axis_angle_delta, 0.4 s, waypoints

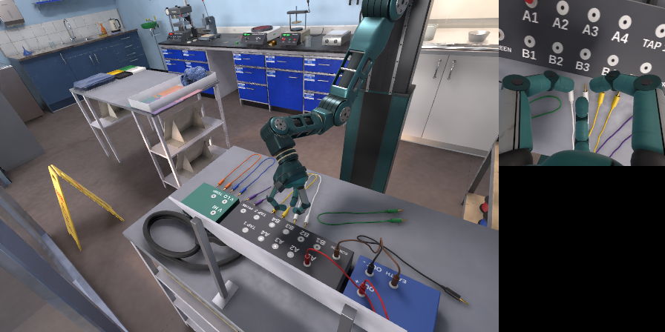R 594 -45 928, 25 11 -96, -29 -94 -19, 24, tips 0 -20 137, 18 10 136, -18 10 136. Base. Camera 1043 224 1503, -59 -54 -60, -59 79 -12

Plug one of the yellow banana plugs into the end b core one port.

position: -3.9 -3.4 -3.3; rotation: -0.44 -0.35 0.83 27.5; gripper: 2.4; thumb: 0.0 0.0 -0.1; index: 0.0 0.0 0.0; middle: 0.0 0.0 0.0
base: 0.0 0.0 0.0
